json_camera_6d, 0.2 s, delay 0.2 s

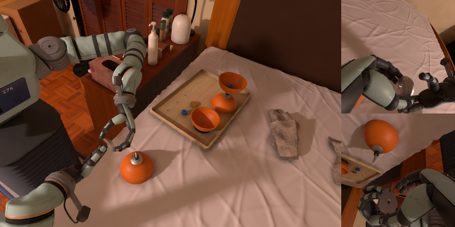R -181 97 535, 60 -69 40, -35 22 91, 55, tips 13 6 104, 18 73 105, 4 73 105. L -166 79 548, -61 70 -37, -72 -69 -12, 36, tips 13 -14 105, 18 -63 105, 4 -62 105. Base. Camera 687, 9 -67 -74
{"right": {"position": [-0.181, 0.097, 0.535], "rotation": [0.719, 0.686, 0.113, -0.353, 0.220, 0.909], "gripper": 0.055, "thumb": [0.013, 0.006, 0.104], "index": [0.018, 0.073, 0.105], "middle": [0.004, 0.073, 0.105]}, "left": {"position": [-0.166, 0.079, 0.548], "rotation": [0.333, -0.190, -0.923, -0.718, -0.686, -0.118], "gripper": 0.036, "thumb": [0.013, -0.014, 0.105], "index": [0.018, -0.063, 0.105], "middle": [0.004, -0.062, 0.105]}, "base": [0.000, 0.000, 0.000]}

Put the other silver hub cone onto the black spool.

{"right": {"position": [-0.173, 0.087, 0.541], "rotation": [0.717, 0.687, 0.117, -0.357, 0.217, 0.909], "gripper": 0.055, "thumb": [0.013, 0.006, 0.105], "index": [0.018, 0.073, 0.105], "middle": [0.004, 0.073, 0.105]}, "left": {"position": [-0.166, 0.079, 0.547], "rotation": [0.333, -0.190, -0.924, -0.718, -0.686, -0.118], "gripper": 0.021, "thumb": [0.013, -0.022, 0.103], "index": [0.017, -0.057, 0.104], "middle": [0.004, -0.059, 0.104]}, "base": [0.000, 0.000, 0.000]}
